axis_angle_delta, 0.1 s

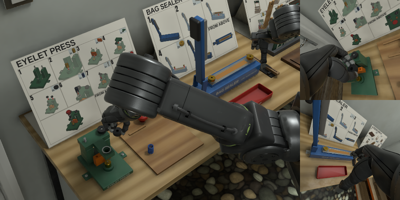R 466 89 279, 0 0 -100, 100 0 0, 81, tips 13 -10 103, 18 89 104, 3 89 105, -11 90 102, -24 88 86. L 302 521 148, -1 0 -100, -50 -87 0, 19, tips 13 -22 104, 20 -52 105, 6 -54 105, -9 -36 47, -18 -35 43. Base. Camera -425 475 939, 73 -5 -68, -5 -100 1

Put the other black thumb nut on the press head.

right position: 0.0 0.0 0.0
left position: 0.1 1.7 0.2; rotation: 0.04 0.00 1.00 11.5; gripper: 0.4; thumb: 0.2 -2.2 -0.7; index: -0.2 1.0 -0.4; middle: -0.1 1.1 -0.4; ring: 0.0 0.0 0.0; little: 0.0 0.0 0.0
base: 0.0 0.0 0.0
